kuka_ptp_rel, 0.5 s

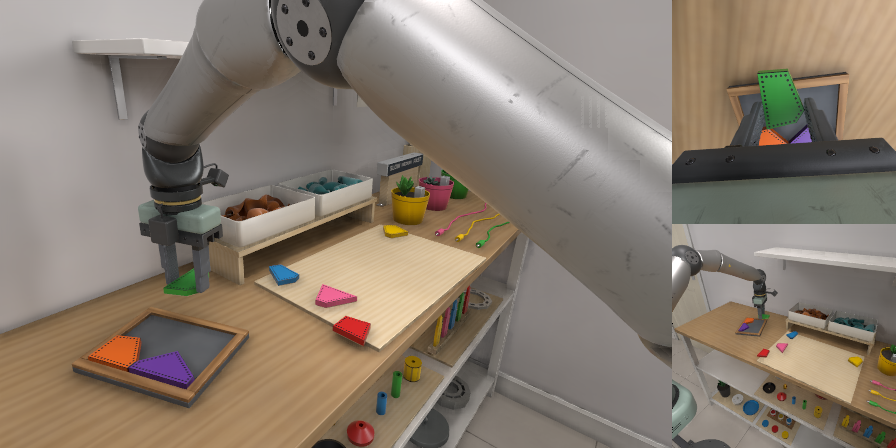R joints -16 51 -27 70 23 64 59, 686 13 92, 0 0 -100, -95 -32 0, 46. Torso joints 499. Base. Camera 178 301 401, 57 -74 -36, -79 -62 3

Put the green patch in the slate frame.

PTP_REL {A1 -1.98, A2 7.27, A3 2.03, A4 -8.43, A5 0.41, A6 0.64, A7 3.48}
GRIP(43.1)
